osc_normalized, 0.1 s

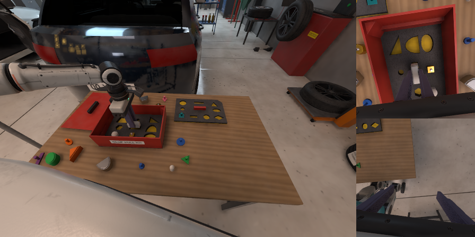R 336 -380 333, 0 0 -100, 0 -100 0, 128. L 432 341 58, 0 0 -100, -96 -27 0, 19. Base. Head 17 49. Camera 144 23 520, 62 19 -76, 30 -96 0

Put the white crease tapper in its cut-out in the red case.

[0.000, 0.000, 0.000, 0.000, 0.000, 0.000, -1.00, 0.000, 0.000, 0.000, 0.002, 0.005, -0.010, 1.00, 0.000, 0.000, 0.000, 0.000, 0.000]
